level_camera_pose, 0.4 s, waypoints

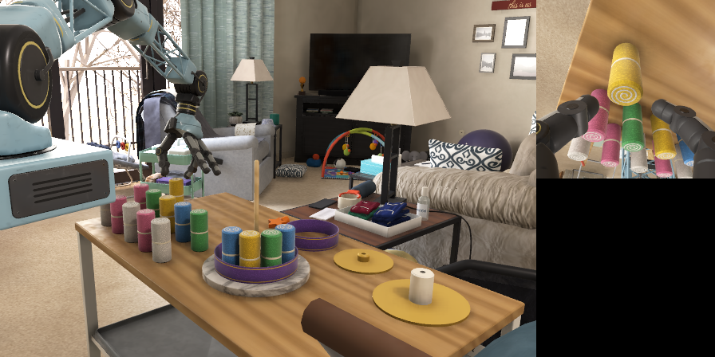R -279 345 1476, -14 94 -31, 91 0 -42, 58, tips 0 -42 176, 30 125 157, 0 40 178, -30 123 159. Camera 473, 0 24 97, 100 -1 0
R430586619486594469591500458058t500500500i500500500m500500500r500500500

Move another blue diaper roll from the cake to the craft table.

R440576609485594470589500455058t500499500i500499501r500502498
